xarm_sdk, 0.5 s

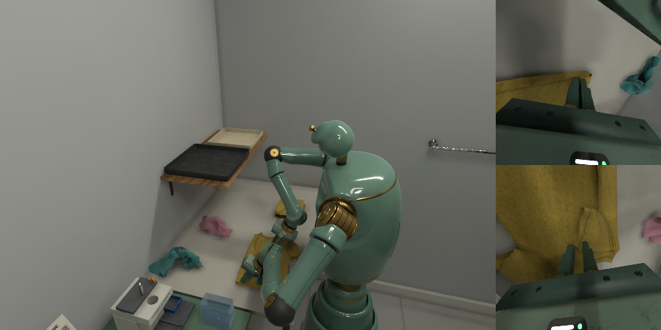R 335 -32 39, 46 0 -89, 89 0 46, 16. L 414 198 21, 57 0 -82, 82 0 57, 2. Base. Camera 78 1090 1010, 29 -85 -43, -95 -30 -3
right.set_servo_cartesian([335.3, -31.5, 38.7, 152.6, 0.1, 90.0])
right.set_gripper_position(120)
left.set_servo_cartesian([414.1, 197.9, 20.6, 145.5, 0.1, 90.0])
left.set_gripper_position(19)
base.move(0.0, 0.0, 0.0)

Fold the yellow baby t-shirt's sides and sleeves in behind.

right.set_servo_cartesian([336.6, -36.7, 58.8, 159.4, -0.1, 89.9])
right.set_gripper_position(74)
left.set_servo_cartesian([414.2, 197.8, 20.6, 145.4, 0.1, 90.0])
left.set_gripper_position(18)
base.move(0.1, -0.1, 0.0)
